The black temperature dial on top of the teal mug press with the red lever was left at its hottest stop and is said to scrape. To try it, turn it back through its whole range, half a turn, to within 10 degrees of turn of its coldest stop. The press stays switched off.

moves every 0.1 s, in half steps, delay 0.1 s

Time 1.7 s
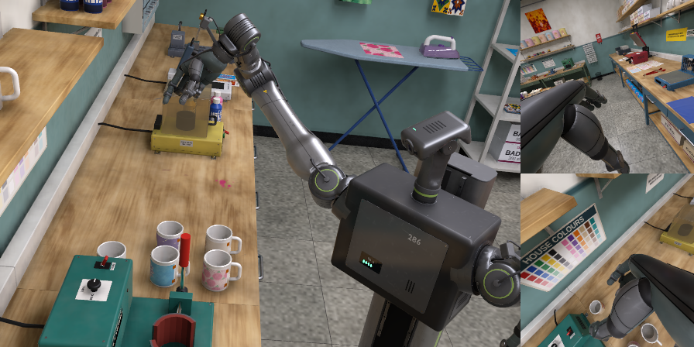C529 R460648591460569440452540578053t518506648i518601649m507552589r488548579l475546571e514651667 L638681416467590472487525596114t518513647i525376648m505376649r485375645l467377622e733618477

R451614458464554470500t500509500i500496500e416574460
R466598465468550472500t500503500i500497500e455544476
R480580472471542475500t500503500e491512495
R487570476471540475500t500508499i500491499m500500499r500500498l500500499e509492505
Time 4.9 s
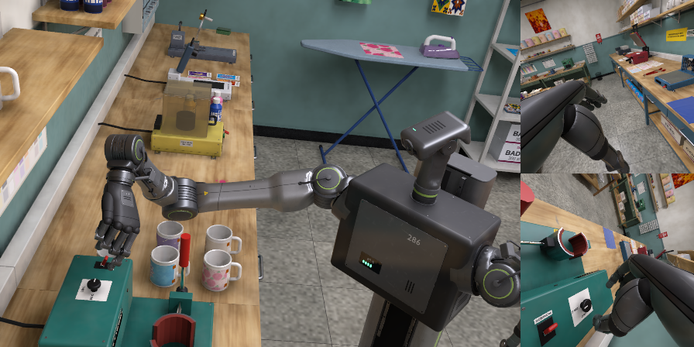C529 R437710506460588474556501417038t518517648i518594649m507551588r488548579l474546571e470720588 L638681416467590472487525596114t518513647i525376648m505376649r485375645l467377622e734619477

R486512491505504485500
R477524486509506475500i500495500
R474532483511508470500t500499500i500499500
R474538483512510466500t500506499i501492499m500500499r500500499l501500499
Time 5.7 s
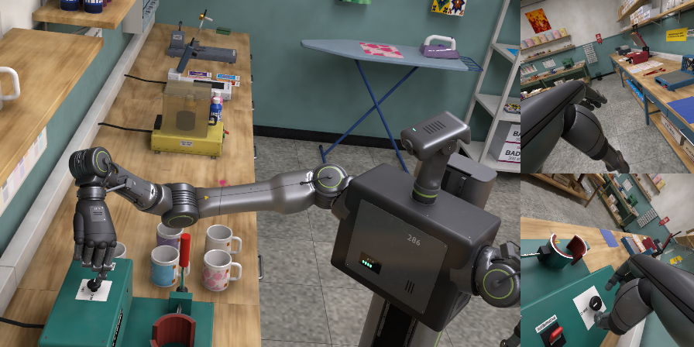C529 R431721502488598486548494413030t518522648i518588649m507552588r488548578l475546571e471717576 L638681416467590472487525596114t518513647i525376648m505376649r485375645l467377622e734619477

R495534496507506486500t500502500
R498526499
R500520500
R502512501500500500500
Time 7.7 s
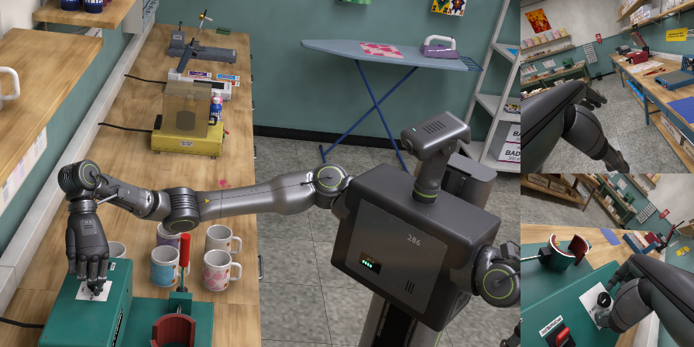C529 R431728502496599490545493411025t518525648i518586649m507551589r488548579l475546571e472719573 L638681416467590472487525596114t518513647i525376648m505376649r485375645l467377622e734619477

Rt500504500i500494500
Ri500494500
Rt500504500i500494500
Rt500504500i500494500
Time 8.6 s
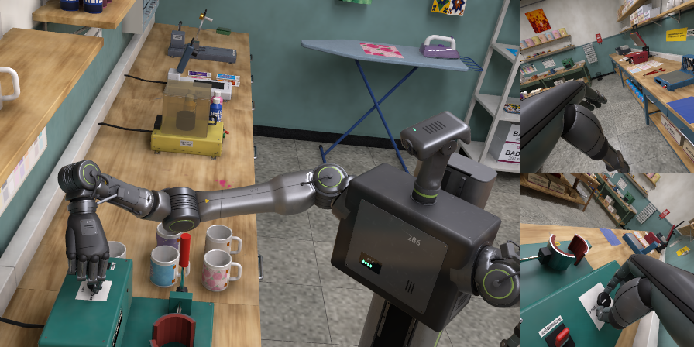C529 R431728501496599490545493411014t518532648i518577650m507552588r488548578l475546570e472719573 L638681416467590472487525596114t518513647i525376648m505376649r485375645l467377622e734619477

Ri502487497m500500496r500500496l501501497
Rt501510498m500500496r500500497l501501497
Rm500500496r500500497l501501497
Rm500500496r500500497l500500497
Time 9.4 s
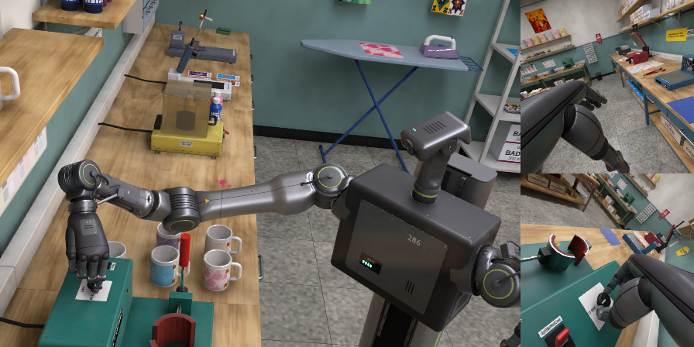C529 R431728501496599490545493411014t518533648i518576650m508552578r489548570l475547563e472719573 L638681416467590472487525596114t518513647i525376648m505376649r485375645l467377622e734619477

Rm500501497r499501498
hold
Rr499502499l500501499
hold
hold
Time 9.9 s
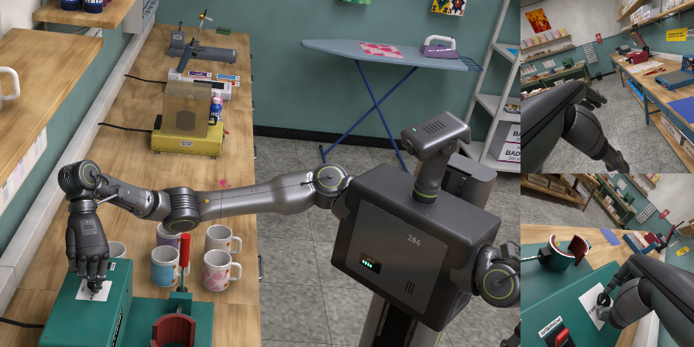C529 R431728501496599490545493411014t518533648i518576650m508553575r488550567l474549561e472719573 L638681416467590472487525596114t518513647i525376648m505376649r485375645l467377622e734619477

Rt501507498i501494498m500500501r500499501l500499501
Rt500496500i500504500m500500503r500499503l500499502
Rt500495500i500505500l501499503
Rm500500503r500499503l501499503
Rm500499503r500499503
Rl500500502
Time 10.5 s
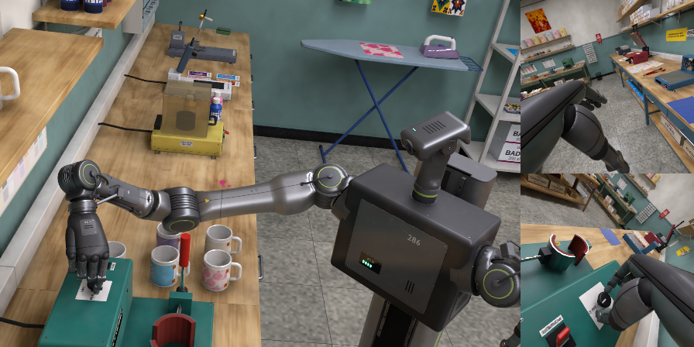C529 R431728502496599490545493411020t518529648i518581650m508553578r488549571l474548564e472719573 L638681416467590472487525596114t518513647i525376648m505376649r485375645l467377622e734619477

Rt500501500i500498500m500500502r500500502
Rt500505499i500494499m500500502
Rt501512498i501488498r500500501l501500501
Rt501515497i502485497r500500501
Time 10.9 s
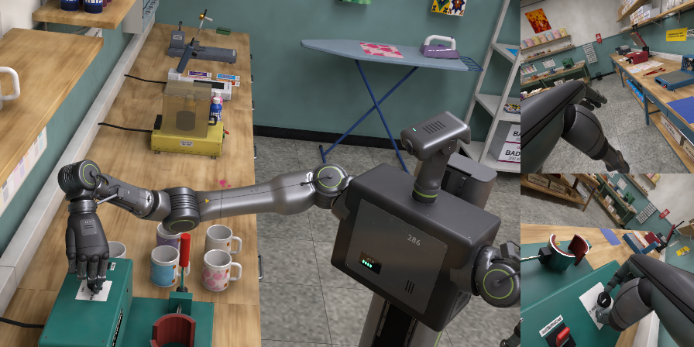C529 R431728502496599490545493411017t518531647i518579650m508552581r488548573l474548566e472719573 L638681416467590472487525596114t518513647i525376648m505376649r485375645l467377622e734619477

R501498503t498513498i502485497l501500501
Rt497512498i503486497m500501501r500500501
Rt496513498i504486497
Rt495513497i505485496l500500501
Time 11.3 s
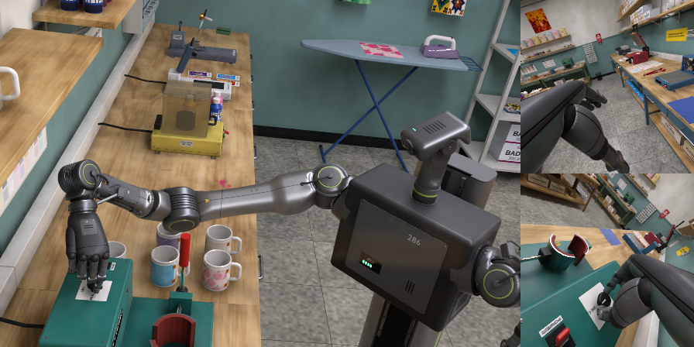C529 R431727502496599490545493411013t517534648i519577650m508552582r488548574l475548567e472719573 L638681416467590472487525596114t518513647i525376648m505376649r485375645l467377622e734619477

Rt495514497i505485496
Rt496515498i505484496
Rt497516498i504484496m500500501
Rt499517498i502484496r500500501
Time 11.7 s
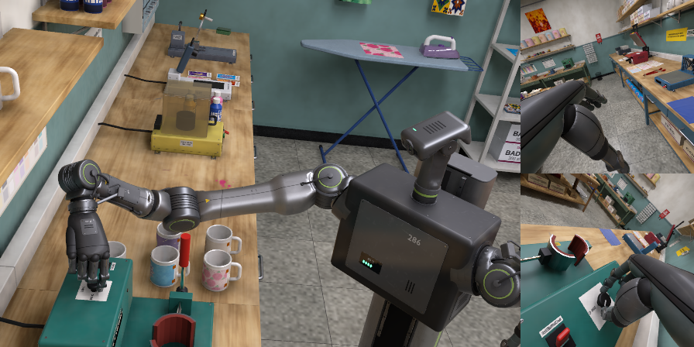C529 R431727502496599490545493411009t508536648i528574650m508553582r488548575l474548568e472719573 L638681416467590472487525596114t518513647i525376648m505376649r485375645l467377622e734619477

Rt501516498i499485496
Rt496502500i503498500
Rt495498500i504501500
Ri504502500
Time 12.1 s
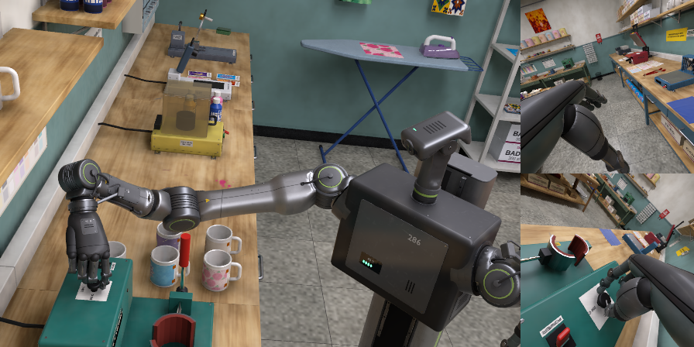C529 R431727502496599490545493411003t501541648i534570650m508553583r488548576l474548568e472719573 L638681416467590472487525596114t518513647i525376648m505376649r485375645l467377622e734619477

Rt500494500i500505500
Rt508491500i492508500
Rt515490500i485509500
Rt517493500i484506500
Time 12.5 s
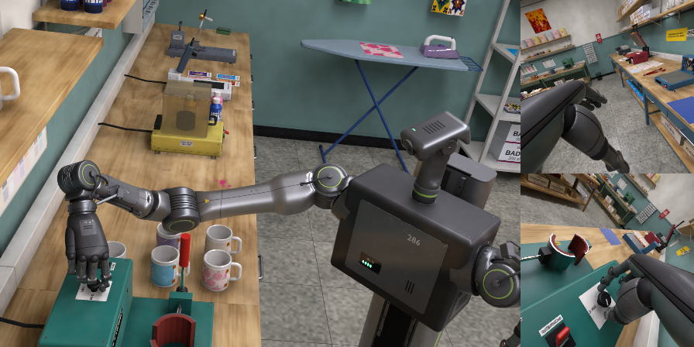C529 R430728502496599490545493411014t504534648i532577650m508553583r488548576l474548568e472719573 L638681416467590472487525596114t518513647i525376648m505376649r485375645l467377622e734619477

Rt512499499i490500499
Rt506508499i496492499
Rt502514498i500486498
Rt498514497i501484497
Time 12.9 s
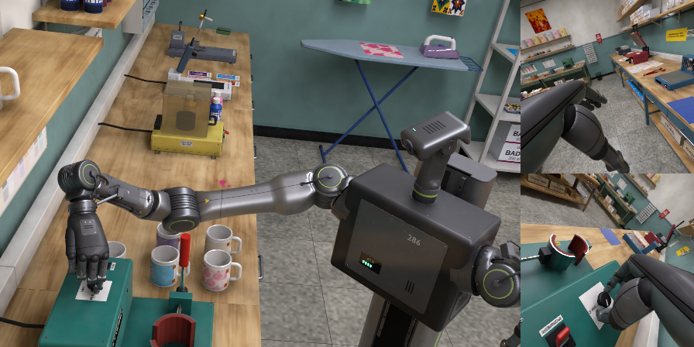C529 R431728502496599490545493411015t518533648i519579650m508553583r488548576l474548568e472719573 L638681416467590472487525596114t518513647i525376648m505376649r485375645l467377622e734619477

Ri502485496
Rt497512497i504486496
Rt496513497i505485496
Rt495514497i505485496
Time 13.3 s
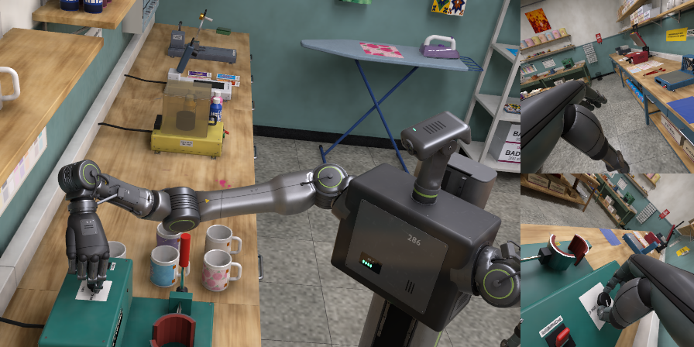C529 R431728502496599490545493411013t516534648i520577650m508553583r488548576l474548568e472719573 L638681416467590472487525596114t518513647i525376648m505376649r485375645l467377622e734619477

Rt496516497i505484496
Rt496517498i504484496
Rt499517498i503483496
Rt500516498
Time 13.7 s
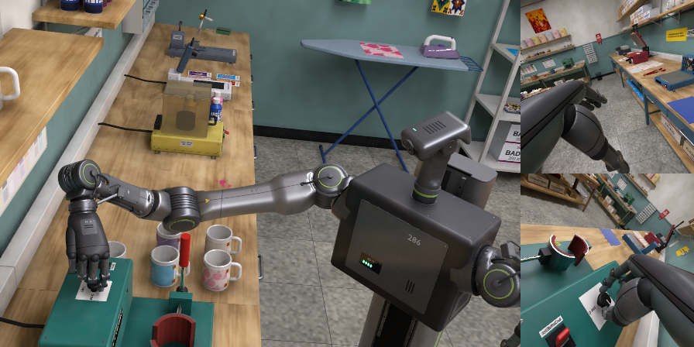C529 R431727502496599490545493411008t506537648i530573650m508553583r488548576l474548568e472719573 L638681416467590472487525596114t518513647i525376648m505376649r485375645l467377622e734619477

Rt496503500i503496500
Rt496500500i504500500
Rt495497500i504502500
Rt498496500i502503500
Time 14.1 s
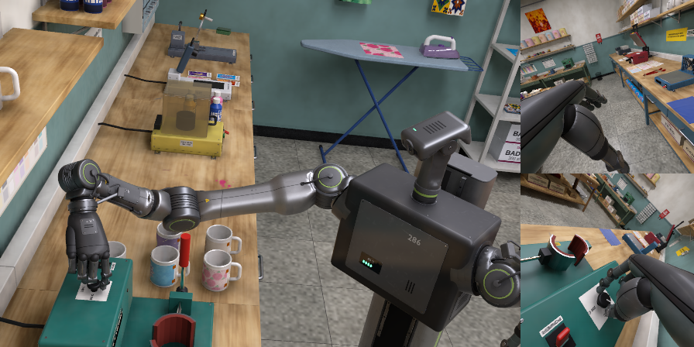C529 R431727502496599490545493411004t500540648i536571650m508553583r488548576l474548568e472719573 L638681416467590472487525596114t518513647i525376648m505376649r485375645l467377622e734619477

Rt505492500i495507500
Rt513491500i487508500
Rt517492500i483508500
Rt514496500i487502500
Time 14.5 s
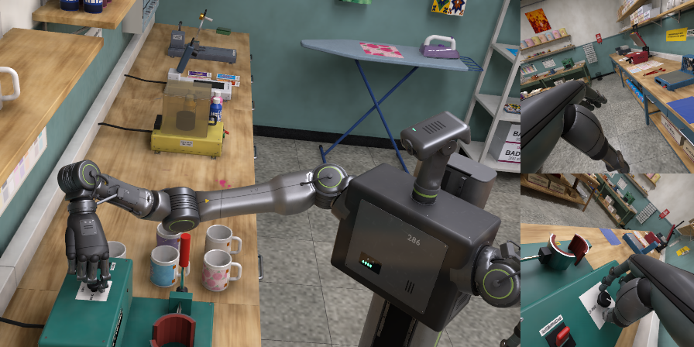C529 R431728502496599490545493411016t507532648i528579650m508553583r488548576l474548568e472719573 L638681416467590472487525596114t518513647i525376648m505376649r485375645l467377622e734619477

Rt508504499i494495499
Rt503512498i499488498
Rt502515497i501484496
Rt498512498i502485497
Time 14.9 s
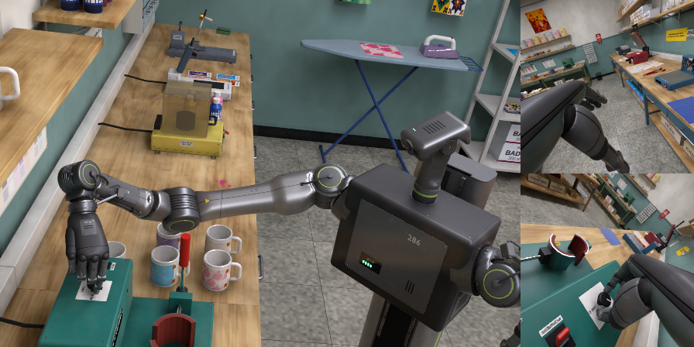C529 R431728502496599490545493411014t518533648i518578650m508553583r488548576l474548568e472719573 L638681416467590472487525596114t518513647i525376648m505376649r485375645l467377622e734619477

Rt497512497i503485496
Rt496513497i504485496
Rt496514497i505485496
Rt496515498i506484496
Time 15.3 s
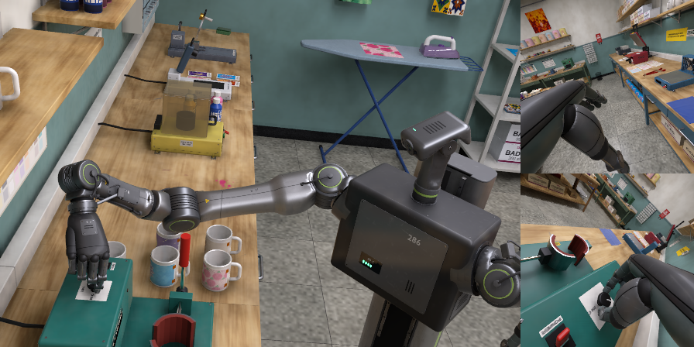C529 R431728502496599490545493411013t514534648i521577650m508553583r488548576l474548568e472719573 L638681416467590472487525596114t518513647i525376648m505376649r485375645l467377622e734619477

Rt496516498i505484496
Rt498517498i503483496
Rt500516498i501483496
Rt502516498
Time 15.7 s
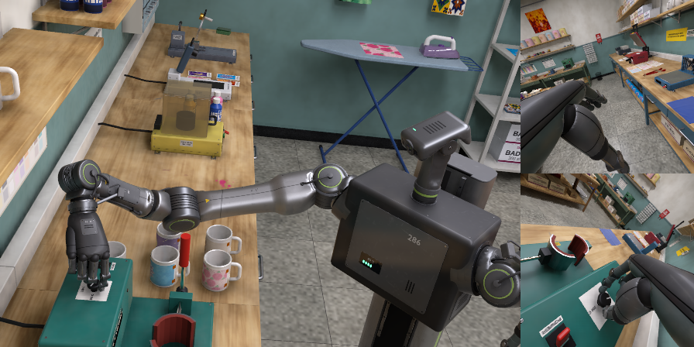C529 R431727502496599490545493411006t505538648i531573650m508553583r488548576l474548568e472719573 L638681416467590472487525596114t518513647i525376648m505376649r485375645l467377622e734619477

Rt496501500i503498500
Rt495498500i504502500
Rt496496500i503503500
Rt502493500i498506500
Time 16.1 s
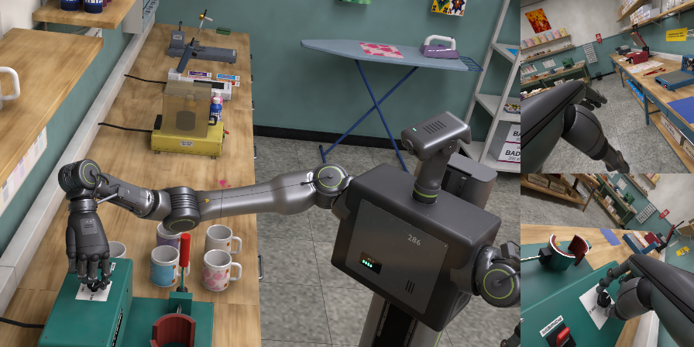C529 R431727502496599490545493411004t499540648i536571650m508553583r488548576l474548568e472719573 L638681416467590472487525596114t518513647i525376648m505376649r485375645l467377622e734619477

Rt510491500i490508500
Rt517491500i485508500
Rt516493500i485505500
Rt510501499i491498499
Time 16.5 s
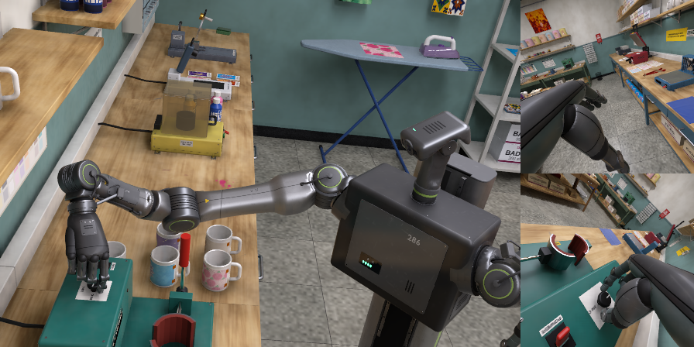C529 R431728502496599490545493411018t511530648i525580650m508553583r488548576l474548568e472719573 L638681416467590472487525596114t518513647i525376648m505376649r485375645l467377622e734619477

Rt505509498i497490498
Rt502515497i500485497
Rt499513498i502485497
Rt498512498
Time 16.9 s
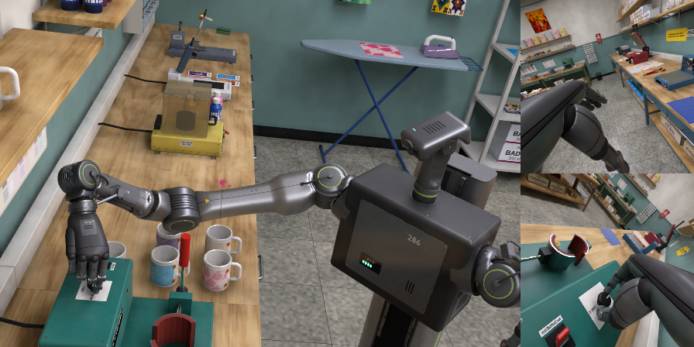C529 R431728502496599490545493411014t518533647i518577650m508553583r488548576l474548568e472719573 L638681416467590472487525596114t518513647i525376648m505376649r485375645l467377622e734619477

Rt497512497i504486496
Rt496513497i505485496
Rt495514497i506484496
Rt493515498i506484496
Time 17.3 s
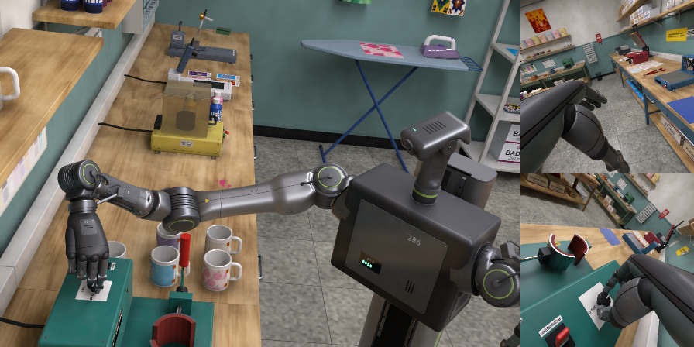C529 R431728502496599490545493411013t517534648i522577650m508553583r488548576l474548568e472719573 L638681416467590472487525596114t518513647i525376648m505376649r485375645l467377622e734619477

Rt493517498i504483496
Rt493517498i502483496
Rt494517497i500484496
R499504497t496513497i499489497
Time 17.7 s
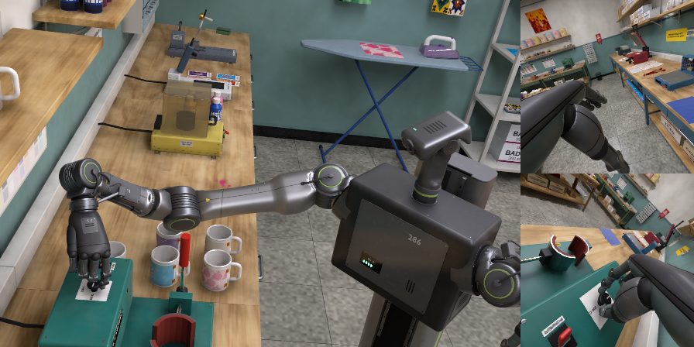C529 R431727502496599490544493411007t512537650i532570650m508553583r488548576l474548568e472719573 L638681417467590472487525596114t518513647i525376648m505376649r485375645l467377622e734619476

Rt493508498i501495499
Rt488502498i504502500
Rt486500498i505504500
Rt495496498i500507500
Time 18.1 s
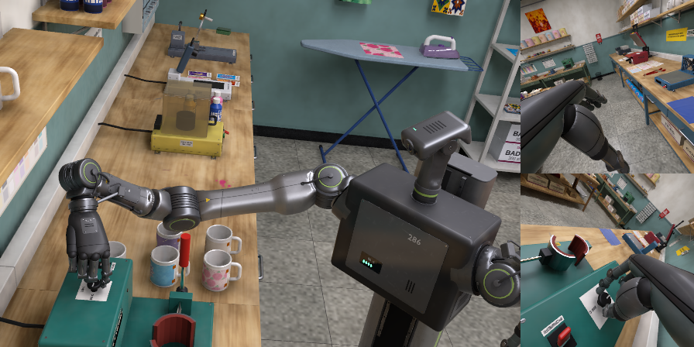C529 R431727502496599490545493411004t503539649i536568649m508553583r488548576l474548568e472718573 L638681416467590472487525596114t518513647i525376648m505376649r485375645l467377622e734619476

Rt506492499i492509500
R503496503t515491500i485509500
Rt517493500i484507500
Rt498501500i501500500
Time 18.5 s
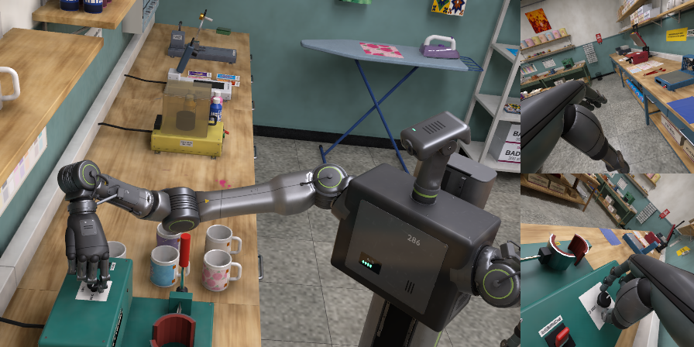C529 R431728502496599490545493411017t510531648i526579650m508553583r488548576l474548568e472719573 L638681416467590472487525596114t518513647i525376648m505376649r485375645l467377622e734619477

R502498501t503500500i497502500m500499504r500500502l500499501
Rt504500500i496502500m499499505l501499503
Rt508500500i494501500r500500502
R504488501t504497500i496503500r500500502
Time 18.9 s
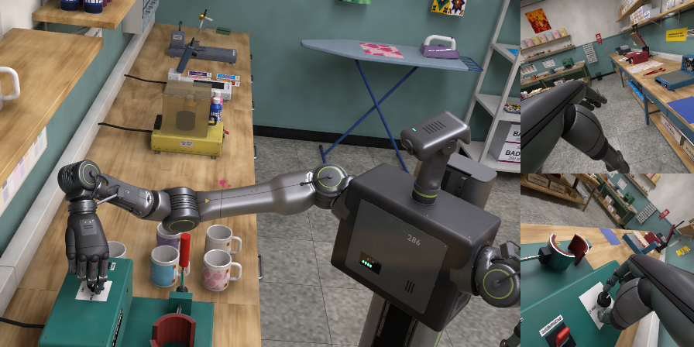C529 R431728502496599490545493411019t516530648i520582650m507552587r488548577l475547570e472719573 L638681416467590472487525596114t518513647i525376648m505376649r485375645l467377622e734619477

R504478501t501493500i499506500m500500501
R505462504499500504500t500490500i498509499
R507452505497498508500t500489500i499510499
R512438508495496515500t500489500i500511500
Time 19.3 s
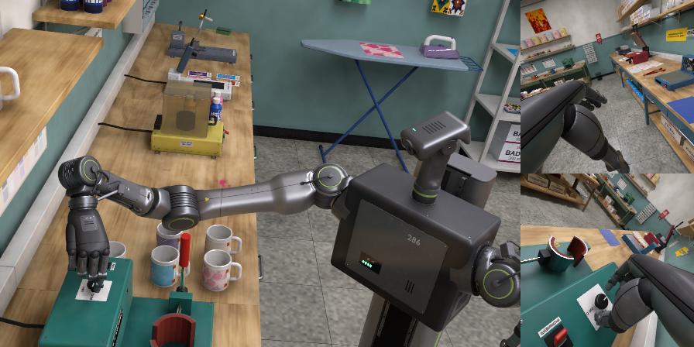C529 R431724502495599490545493411030t518523648i518589649m507552588r488548579l475546571e471717573 L638681416467590472487525596114t518513647i525376648m505376649r485375645l467377622e734619477

R518428510493494521500t500491500i500509500
R528416516490492528500
R537410521488490534500
R549408530487488538500
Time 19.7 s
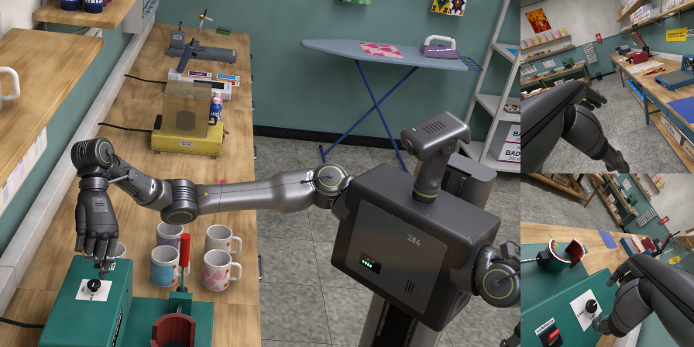C529 R433712503483597485549495413045t518513648i518599649m507552588r488548579l475546571e470714575 L638681416467590472487525596114t518513647i525376648m505376649r485375645l467377622e734619477

R555412536487488538500
R555426536489490532500
R547444529491492525500
R531466519495494513500
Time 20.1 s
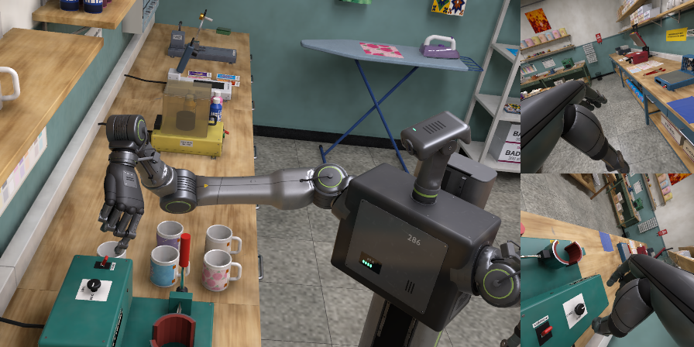C529 R441697508463590476555501416046t518512648i518599649m507552588r488548579l475546571e469711584 L638681416467590472487525596114t518513647i525376648m505376649r485375645l467377622e734619476

hold
hold
hold
hold
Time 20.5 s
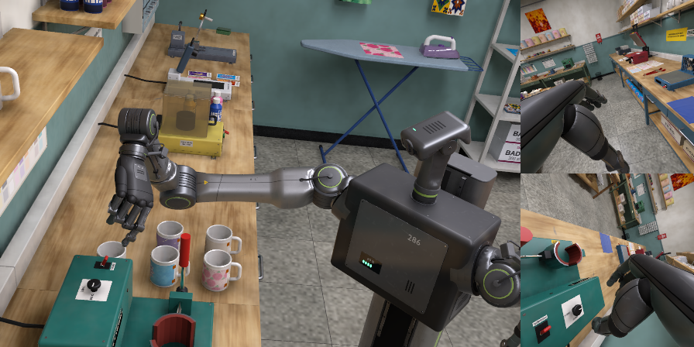C529 R443694510460588475556502417046t518512648i518599649m507552588r488548579l475546571e468710588 L638681416467590472487525596114t518513647i525376648m505376649r485375645l467377622e734619477

R504496501
hold
hold
hold
R502496501
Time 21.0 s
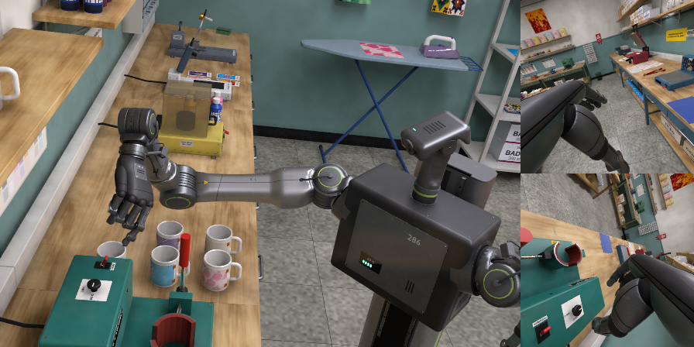C529 R444694510460588475556502417046t518512648i518599649m507552588r488548579l475546571e468710588 L638681416467590472487525596114t518513647i525376648m505376649r485375645l467377622e734619477

hold
hold
hold
hold
hold
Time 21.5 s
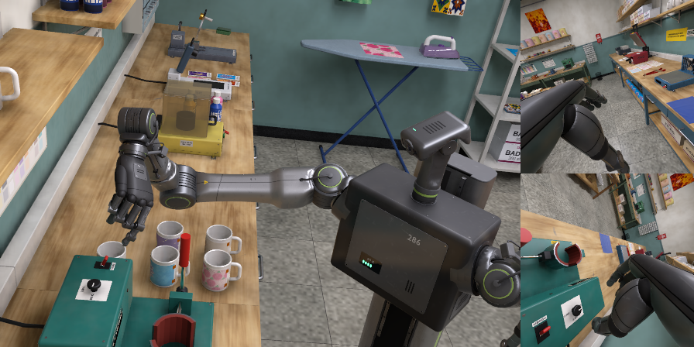C529 R444694510460588475556502417046t518512648i518599649m507552588r488548579l475546571e468710588 L638681416467590472487525596114t518513647i525376648m505376649r485375645l467377622e734619477

hold
hold
hold
hold
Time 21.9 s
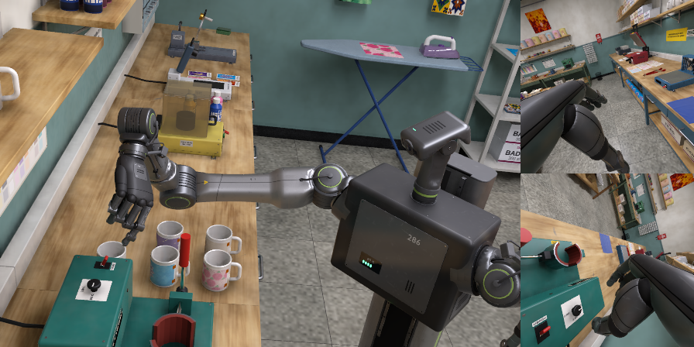C529 R444694510460588475556502417046t518512648i518599649m507552588r488548579l475546571e468710588 L638681416467590472487525596114t518513647i525376648m505376649r485375645l467377622e734619477

hold
hold
hold
hold
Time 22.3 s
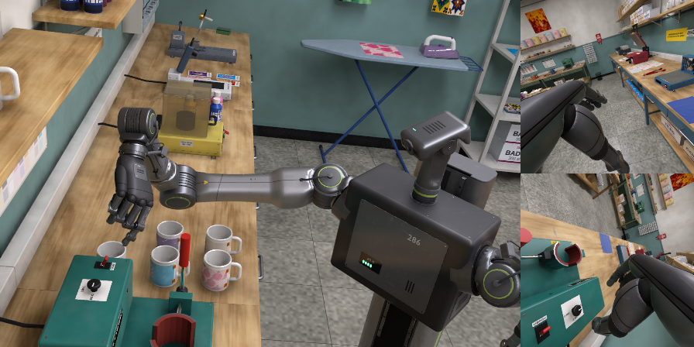C529 R444694510460588475556502417046t518512648i518599649m507552588r488548579l475546571e468710588 L638681416467590472487525596114t518513647i525376648m505376649r485375645l467377622e734619477

done
